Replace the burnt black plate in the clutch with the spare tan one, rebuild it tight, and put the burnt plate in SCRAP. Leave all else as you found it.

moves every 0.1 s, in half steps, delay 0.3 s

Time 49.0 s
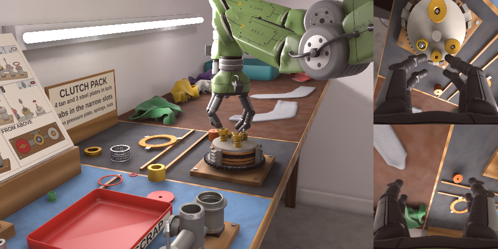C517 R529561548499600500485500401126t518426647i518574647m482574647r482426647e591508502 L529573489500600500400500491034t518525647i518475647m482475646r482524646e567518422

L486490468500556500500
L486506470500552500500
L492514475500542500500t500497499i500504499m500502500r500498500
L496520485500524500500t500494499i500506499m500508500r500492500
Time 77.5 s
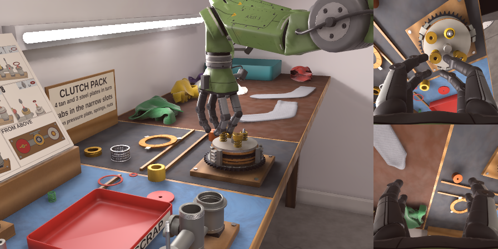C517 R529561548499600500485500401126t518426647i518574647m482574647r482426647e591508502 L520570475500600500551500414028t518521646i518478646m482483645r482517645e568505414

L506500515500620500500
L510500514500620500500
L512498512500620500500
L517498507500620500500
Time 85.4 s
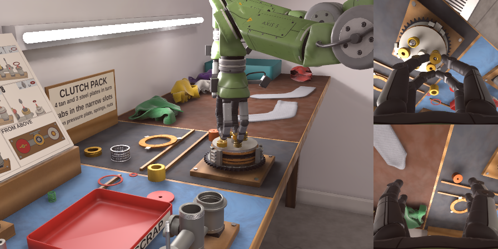C517 R529561548499600500485500401126t518426647i518574647m482574647r482426647e591509502 L527571466500600500513500401018t518516646i518482646m482494642r482506642e574511405

L512498484500386500500t501482492i500526488r500487493
L514498486500384500500t501483493i500525489m500512494r500488494
L516498488500384500500t501484493i500524490m500511495r500489495
L517498492500386500500m500510495r500490495
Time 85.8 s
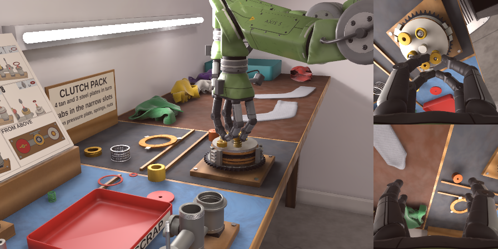C517 R529561548499600500485500401126t518426647i518574647m482574647r482426647e591509502 L528571464500600500563500423018t517516646i518482646m482495642r482505642e576509404

L519498497500386500500t500485494i500523491m500509496
L518498501502384500500i500522491r500491496
L518498503502384500500
L517498507500384500500t500486494i500521491m500508496r500492496
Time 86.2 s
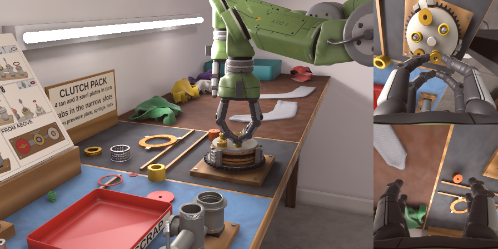C517 R529561548499600500485500401126t518426647i518574647m482574647r482426647e591509502 L531571462500600500600500494018t519516646i518483646m482494642r482506642e578509401

L515498508500386500500t500487495i500519493m500507497r500493497
L511498508500414500500t500494498i500509497m500503499r500497499
L506498503500452500500t500501500i500499500m500499500r500501500
L501500496500512500500
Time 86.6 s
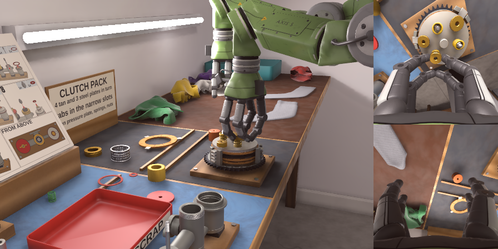C517 R529561548499600500485500401126t518426647i518574647m482574647r482426647e591509502 L534570464500600500572500570018t518516647i518483647m482494643r482506643e579509400

L496500487500570500500t500501500i500499500m500499500r500501500
L490500486500606500500t500502500i500498500m500498500r500502500
L486500488500614500500t500504500i500496500m500496500r500504500
L485498492500614500500t500504500m500491502r500510502
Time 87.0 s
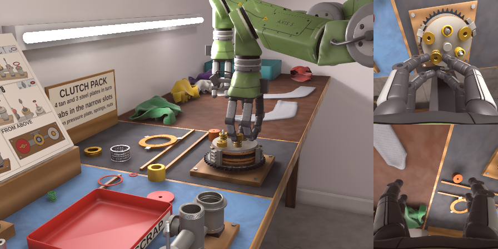C517 R529561548499600500485500401126t518426647i518574647m482574647r482426647e591509502 L535571464500600500559500581022t518518647i518481647m482493643r482507643e579510401

L484498496500616500500t500502500m500490503r500511503
L484500500500616500500i500500499m500491503r500509503
L484500502500614500500m500494502r500506502
L485498506500614500500i500501500m500496501
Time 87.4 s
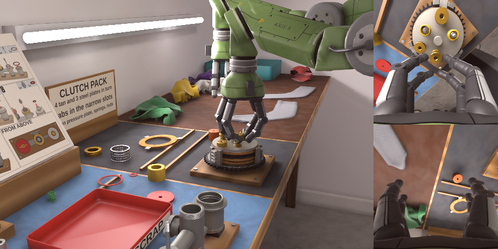C517 R529561548499600500485500401126t518426647i518574647m482574647r482426647e591509502 L532570462500600500599500513029t518523647i518477647m482487644r482514644e578513401

L489498508500614500500t500498499m500500501r500499500
L490498511500614500500t500494499i500504500m500505500r500495500
L494500513500614500500t500494500i500505500
L497500510500588500500i500505500m500505500r500495500
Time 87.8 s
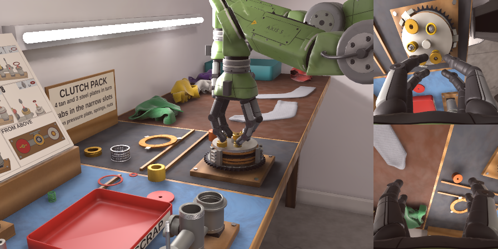C517 R529561548499600500485500401126t518426647i518574647m482574647r482426647e591509502 L528570464500600500570500428028t518522647i518478647m482479647r482521647e576517404

L499500506500548500500t500499499i500503499m500503499r500497499
L503498496500486500500t500490496i500515494m500514494r500486494
L506498487500428500500t500482491i500526487m500525487r500476487
L508498483500394500500t500478489i500530484m500526485r500474485
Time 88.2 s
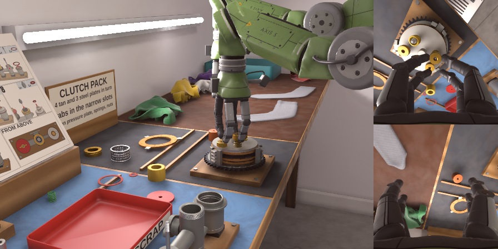C517 R529561548499600500485500401126t518426647i518574647m482574647r482426647e591509502 L527571466500600500516500401021t518518647i518481647m482485647r482515646e574519406

L512498484500386500500t500480490m500519489r500481490
L514496486502386500500t500478490i500531485m500520489r500480490
L516496488500386500500
L517496492500386500500t500479490
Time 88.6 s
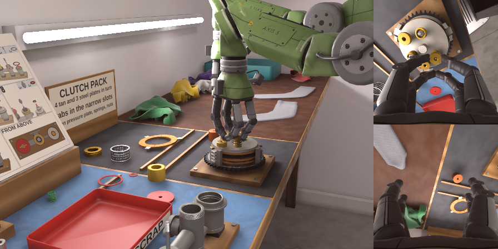C517 R529561548499600500485500401126t518426647i518574647m482574647r482426647e591509502 L528571464500600500564499423017t518516645i518483646m482495642r482505641e575517404

L519498497500386500500
L518498499500384500500
L518498503500384500500t500480491i500530486m500519490r500482490
L515498506500386500500
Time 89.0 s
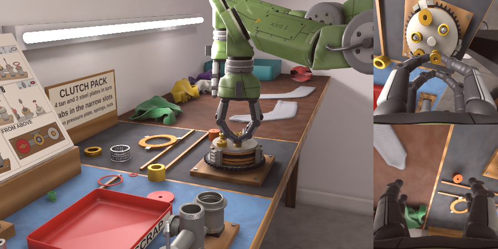C517 R529561548499600500485500401126t518426647i518574647m482574647r482426647e591509502 L531571462500600500600500494017t518516646i518483646m482495642r482505642e578512401

L515498508500388500500t500482492i500526488m500517491r500484491
L511498506500412500500t500492497i500512496m500508497r500492497
L506498503500450500500t500500499i500499500m500500499r500500501
L504498499500480500500t500501500m500499500r500501500
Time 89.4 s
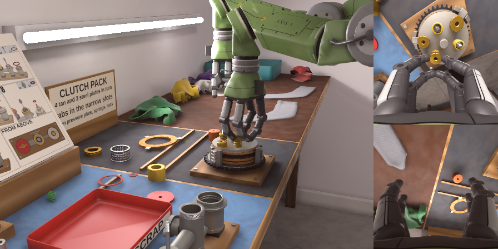C517 R529561548499600500485500401126t518426647i518574647m482574647r482426647e591509502 L534571464500600500572500569017t518516646i518483646m482495643r482505642e579509401

Lt500501499i500498499m500499499r500501499
Li500498499m500499499r500502499
Lt500502500i500496500m500497500r500503500
Lt500503500i500497500
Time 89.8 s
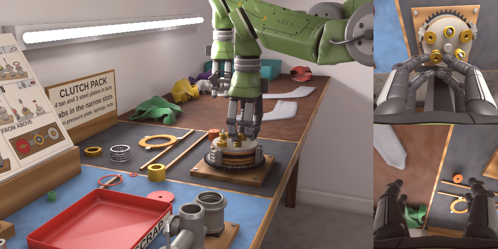C517 R529561548499600500485500401126t518426647i518574647m482574647r482426647e591509502 L535570465500600500546500589021t518519646i518481646m482493643r482507643e578509401

L497500495500532500500t500502500i500500501
L493500489500578500500i500501500m500493501r500507501
L490498486502606500500t500500501i500500501m500491503r500509503
L488498488502614500500m500491503r500509503
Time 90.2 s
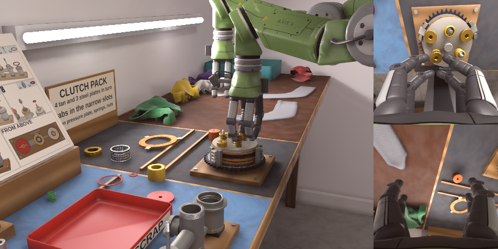C517 R529561548499600500485500401126t518426647i518574647m482574647r482426647e591509502 L535570464500600500548500588027t518521646i518478646m482490643r482509643e579509401

L485498492500614500500m500494502r500507502
L484498496500614500500m500496501
L484500500500616500500
L485500504500616500500
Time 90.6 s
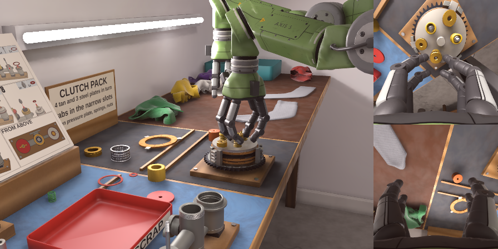C517 R529561548499600500485500401126t518426647i518574647m482574647r482426647e591509502 L533570462500600500595500532028t518522647i518478647m482481646r482518646e579512400

L485498506500614500500
L487498508500614500500t500499500i500502500m500500501
L490500511502614500500t500495500i500506500m500504501r500496501
L494500513502614500500m500505500
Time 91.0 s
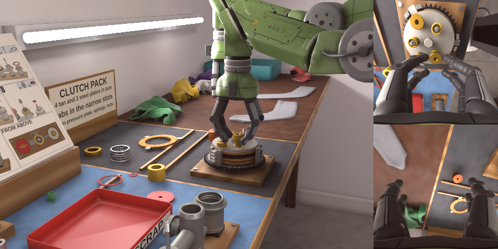C517 R529561548499600500485500401126t518426647i518574647m482574647r482426647e591509502 L529570463500600500588500452028t518522647i518478647m482479646r482521646e577515402

L497500510500586500500t500495500i500503500m500506500r500495500
L499498504500548502500t500498499i500504498m500504499r500497499
L503498496500486502500t500492497i500513495m500511496r500489496
L506498489500428500500t500486494i500522491m500518492r500482492
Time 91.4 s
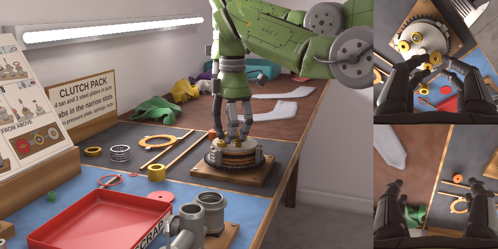C517 R529561548499600500485500401126t518426647i518574647m482574647r482426647e591509502 L527570466501600500527500404021t518518647i518481647m482482647r482518647e574518405

L510498483500394500500t500484493i500524489m500519491r500481491
L512498484500386500500t501482492i500525489m500514493r500486493
L514498486502386500500t501483493r500488495
L518498488502386500500
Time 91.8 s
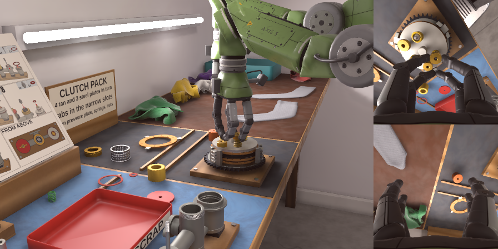C517 R529561548499600500485500401126t518426647i518574647m482574647r482426647e591509502 L527570465500600500547500412018t518517646i518483647m482494643r482506642e574518405

L519498493500386500500
L519498497500386500500m500511495r500489495
L518498501500386500500t500485494i500523490m500510495r500490495
L518498503500384500500i500522491m500509496r500491496
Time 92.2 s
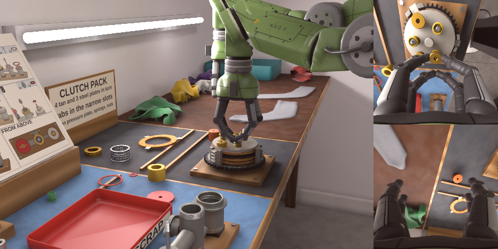C517 R529561548499600500485500401126t518426647i518574647m482574647r482426647e591509502 L530570462500600500597500474017t519516646i518483647m482495642r482506643e577514402

L517498507500384500500t500486494m500508496r500492496
L515498508500386500500t500487495i500519493m500507497r500493497
L509498507500414500500t500494498i500509497m500503498r500497498
L506498503500452500500t500501500i500499500m500500499r500501500
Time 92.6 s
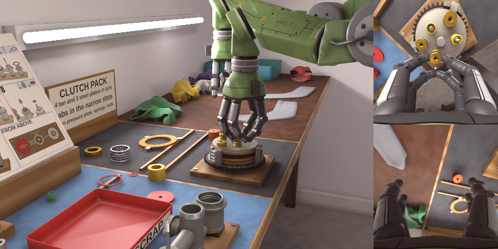C517 R529561548499600500485500401126t518426647i518574647m482574647r482426647e591509502 L534570463500600500584500554017t519516646i518483647m482494643r482506643e579509400

L501498496502512500500m500499500
L495500489502570500500t500501500i500498500m500499500r500501500
L490500486500604500500t500502500i500498500m500498500r500502500
L486500488500614500500t500503499i500497499m500496500r500504500
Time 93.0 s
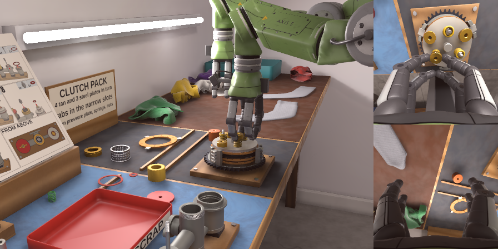C517 R529561548499600500485500401126t518426647i518574647m482574647r482426647e591509502 L535570465500600500549500587021t519518647i518482647m482493643r482507643e578509401

L485498492500616500500t500504499i500496499m500490502r500510502
L484498496500616500500t500502500i500498500m500489503r500510503
L484498498500614500500m500491503r500509503
L486500502500614500500i500501500m500494502
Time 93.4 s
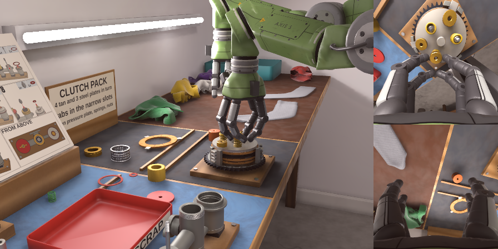C517 R529561547499600500485500401126t518426647i518574647m482574647r482426647e591509502 L533570462500600500595500533026t519521646i518479647m482490643r482510643e578512400

L485500506500614500500r500503501
L487500508500614500500t500499500m500500501r500500501
L490498513502614500500t500495500i500505500m500504500r500496500
L494498513502614500500t500495500m500505500r500495500
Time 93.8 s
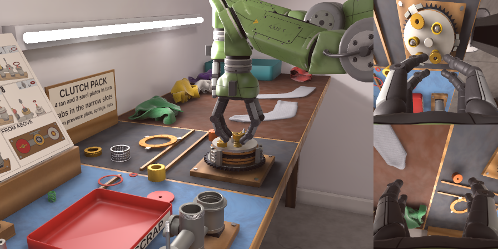C517 R529561548499600500485500401126t518426647i518574647m482574647r482426647e591509502 L529570463500600500588500453029t519522647i518477647m482480646r482520646e577515402

L497498510500588500500t500495500i500505500m500505500r500495500
L499498506500550500500t500499500i500505500
L502500502500518502500t500495498i500508497m500506497r500494497
L502500498t500489496i500516494m500514494r500486494
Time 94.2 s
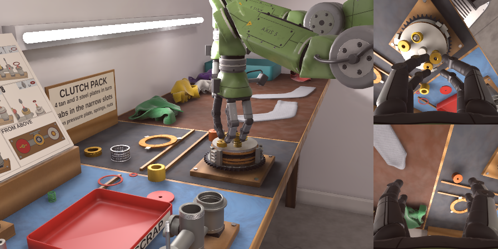C517 R529561548499600500485500401126t518426647i518574647m482574647r482426647e591509502 L527570465501600500527500404022t519518647i518481647m482483646r482517647e574518405

L503500496500500500500t500483492i500523489m500520490r500480490
Lt500484493i500522490m500515493r500485493
Lt500483493i500524489m500512494r500487494
L503498494500468500500t500484494m500512495
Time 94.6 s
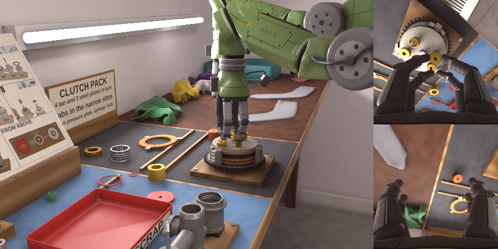C517 R529561548499600500485500401126t518426647i518574647m482574647r482426647e591509502 L527570466500600500513500401018t519517646i518482647m482493643r482507643e574519406

L506498487500422500500
L508498483500394500500
L512498484500388500500i500523491m500511495r500489495
L514498486500386500500t500485494i500521491m500510495r500490495
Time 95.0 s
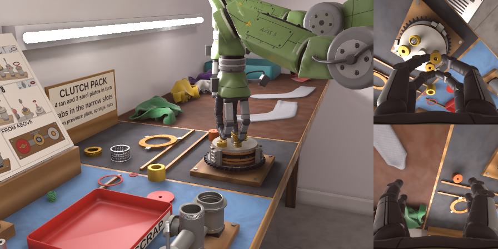C517 R529561548499600500485500401126t518426647i518574647m482574647r482426647e591509502 L527570465500600500529500404017t519516646i518483646m482494642r482505642e574519406

L516498488500384500500t500487495i500520492m500509496r500491496
L517498492500384500500t500488495i500519493m500507497r500493497
L519498497500386502500i500518493m500506497r500494497
L518498499500386502500t500489496i500517494m500505498r500494498
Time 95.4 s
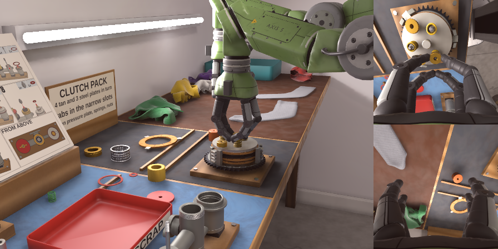C517 R529561548499600500485500401126t518426647i518574647m482574647r482426647e591509502 L529570463500600500589500455017t519516646i518482646m482494643r482505643e576514403

L518500503500386500500i500516494r500495498
L517500507500384500500t500489496m500505498
L515498508500386500500t500491496i500514495m500504498r500496498
L511498506502414500500t500496498i500506498m500502499r500498499
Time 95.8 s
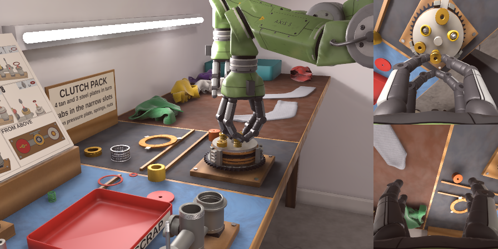C517 R529561548499600500485500401126t518426647i518574647m482574647r482426647e591509502 L533570463500600500590500544018t519516647i518482647m482494643r482506643e579509400

L506500503502452500500t500501500i500499500m500499500r500501500
L501500496500512500500
L495498489500570500500t500501500i500498500m500498500r500502500
L490498486500606500500t500502500i500498500m500498500r500502500
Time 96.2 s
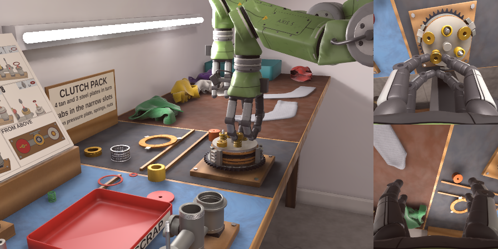C517 R529561548499600500485500401126t518426647i518574647m482574647r482426647e591509502 L535570465500600500550500586019t519517647i518482647m482493643r482506643e579509401

L486500488500614500500t500503500i500496500m500496500r500504500
L485500492500614500500t500504500i500496500m500491502r500510502
L484498496500616500500t500502500i500498500m500490503r500511503
L484498498500616500500i500501499m500491502r500509502
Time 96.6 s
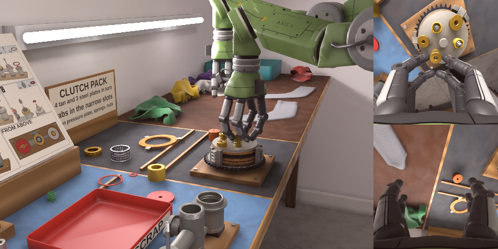C517 R529561547499600500485500401126t518426647i518574647m482574647r482426647e591509502 L534570463500600500586500551025t519520647i518479647m482491643r482509644e579511400

L483498504500614500500m500494501r500505501
L485500506500614500500i500501500r500503501
L489500508500614500500t500498500m500500501r500500501
L490500511500614500500t500494499i500504500m500504500r500496500
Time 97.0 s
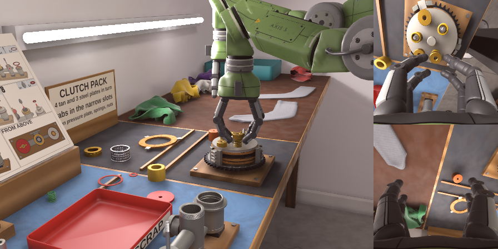C517 R529561548499600500485500401126t518426647i518574647m482574647r482426647e591509502 L529570463500600500592500462029t519522647i518478646m482480646r482520646e577515402

L492498513500614500500t500494500i500505500r500495500
L496498512500588500500t500495500i500505500m500505500r500495500
L501498506500548500500t499500500i500505500m500504500
L503500496502486500500t500495498i500507498m500505499r500494498
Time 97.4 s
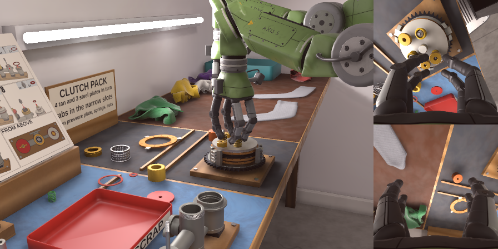C517 R529561548499600500485500401126t518426647i518574647m482574647r482426647e591509502 L527570465500600500544500410023t519519647i518480646m482481646r482519647e575517404

L506500487502428500500t500488495i500515494m500513495r500486494
L509500481500394500500t500482493i500522490m500519491r500480490
L512498484500386500500t500483493
L514498486500386500500t500483493i500523490m500512494r500488495
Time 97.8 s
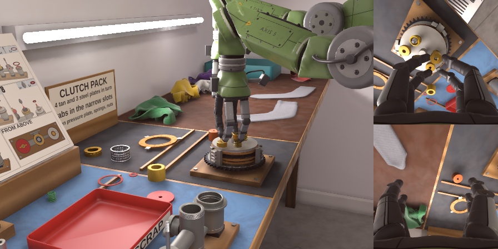C517 R529561548499600500485500401126t518426647i518574647m482574647r482426647e591509502 L527570466500600500528500404019t518518647i518482647m482486646r482513646e574518406

L516498488500384500500m500511495r500489495
L517498492500384500500t500485494i500522491m500510496r500490496
L519498497500386500500i500521491m500509496r500491496
L518498499500386500500t500486495i500520492m500508497r500492497
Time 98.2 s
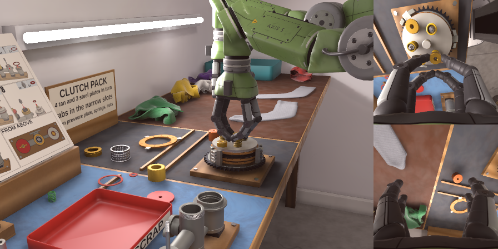C517 R529561548499600500485500401126t518426647i518574647m482574647r482426647e591509502 L529570463500600500589500455017t518516646i518482646m482494643r482505642e576514402

L518498503500386500500t500487495i500518493m500507497r500493497
L518498505500386500500t500488495i500517493m500506497r500495497
L515498508500386500500t500489496i500514495m500505498r500496498
L511498506500412500500t500495498i500507498m500502499r500498499
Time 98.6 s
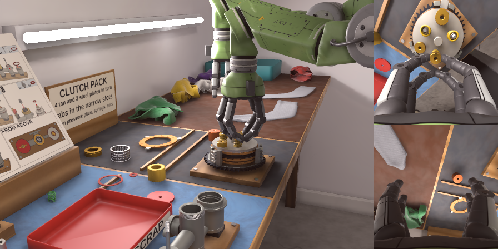C517 R529561548499600500485500401126t518426647i518574647m482574647r482426647e591509502 L533570463500600500594500535018t518516647i518483647m482493643r482505643e578510400

L506498503500450500500t500501500i500500501m500499500r500499500
L504500499500480500500i500499500m500499500r500501500
Lt500501500i500498500m500499500r500502500
Lt500501500i500498499m500498500r500502500
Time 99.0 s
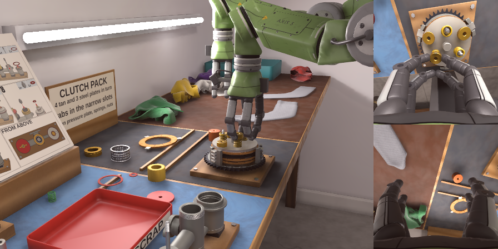C517 R529561548499600500485500401126t518426647i518574647m482574647r482426647e591509502 L535570465500600500550500587019t518517647i518482647m482493643r482506643e579509401

Lt500503499i500496499m500496500r500504500
Lt500505500m500491502r500511502
L499498496500518500500t500503499i500499500m500490502r500512502
L495498491500560500500t500501500m500492502r500510502
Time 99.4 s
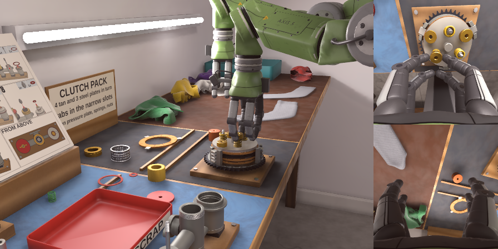C517 R529561548499600500485500401126t518426647i518574647m482574647r482426647e591509502 L535570465500600500546500589023t518519647i518480647m482491644r482508643e579509401

L492498489500596500500t500499500m500495501r500506502
L488500488500612500500m500497501
L485498490500614500500
L485498494500614500500
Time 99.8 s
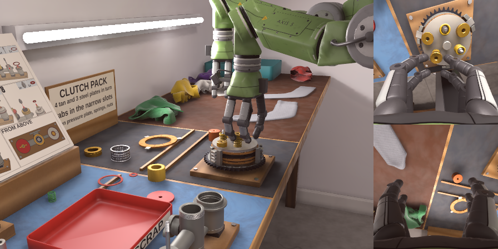C517 R529561548499600500485500401126t518426647i518574647m482574647r482426647e591509502 L534570464500600500568500573029t518523646i518478646m482481646r482519645e579510401

L484500498500614500500
L484500502500614500500m500499500
L485500504500616500500
L487498508500614500500
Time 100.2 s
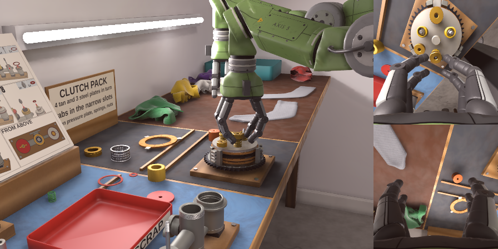C517 R529561548499600500485500401126t518426647i518574647m482574647r482426647e591509502 L531570462500600500600500500028t518522647i518478646m482479646r482521646e578513401

L490498511500614500500t500495500i500504500m500504500r500496500
L492498513500614500500i500505500r500495500
L494500511500600500500t500495500m500504500
L499498508500564500500t501500500i500499500m500505500r500496500
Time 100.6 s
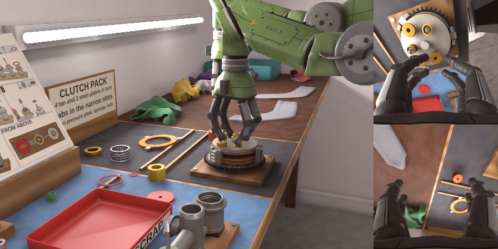C517 R529561548499600500485500401126t518426647i518574647m482574647r482426647e591509502 L528570464500600500568500427027t518522647i518478646m482478646r482521646e576516403

L502498500502514500500t500496498i500507498m500505498r500495498
L505498491500450500500t500489496i500516494m500513495r500487495
L507500483500406500500t500483493i500523490m500519491r500480491
L510498483500388500500i500523490
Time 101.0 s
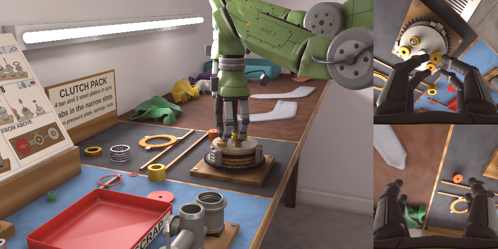C517 R529561548499600500485500401126t518426647i518574647m482574647r482426647e591509502 L527570466500600500516500401022t519518647i518481647m482484646r482516646e574519406

L512498486500386500500t500483493i500524490m500511495
L516498488500384500500
L518498490500384500500
L519498495500386500500
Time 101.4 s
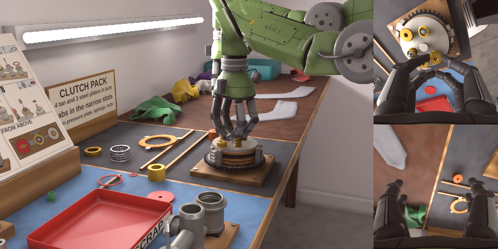C517 R529561548499600500485500401126t518426647i518574647m482574647r482426647e591509502 L528570464500600500572500431017t518516646i518483646m482494642r482505642e575516404

L519498497500386500500
L518498501500386500500
L518498505500384500500
L515498506500384500500
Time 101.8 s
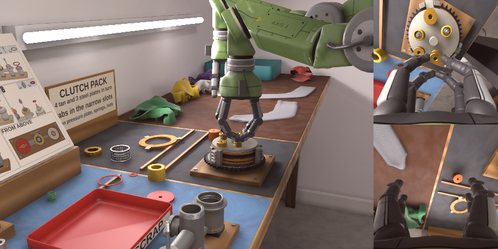C517 R529561548499600500485500401126t518426647i518574647m482574647r482426647e591509502 L532570463500600500599500517017t518516646i518483646m482494642r482505642e578510401

L513498508500400500500t500490496i500515494m500507497r500493497
L508498503500436500500t500498499i500502499m500501499r500499499
L502498498500488500500t500501500i500499500m500499500r500501500
L497500492500550500500t500501500i500498500m500499500r500501500
